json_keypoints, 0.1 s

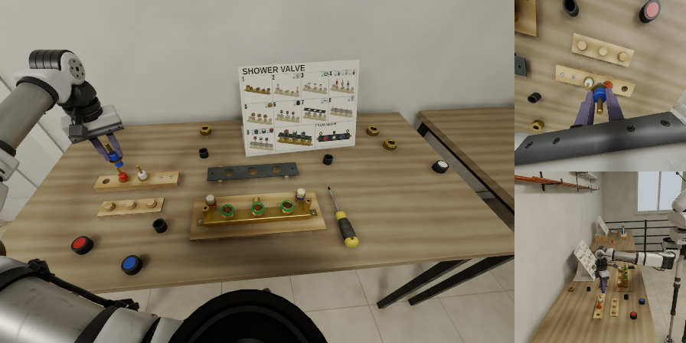R 728 334 159, 0 1 -100, -45 89 1, 21. Base. Head -6 47. Camera 249 -8 562, 68 -7 -73, -10 -100 0
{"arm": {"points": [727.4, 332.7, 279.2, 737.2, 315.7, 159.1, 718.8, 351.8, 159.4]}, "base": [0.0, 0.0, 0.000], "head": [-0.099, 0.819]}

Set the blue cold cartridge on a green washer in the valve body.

{"arm": {"points": [710.6, 280.4, 278.1, 717.2, 266.5, 158.0, 703.6, 294.5, 158.1]}, "base": [0.1, 0.0, 0.000]}
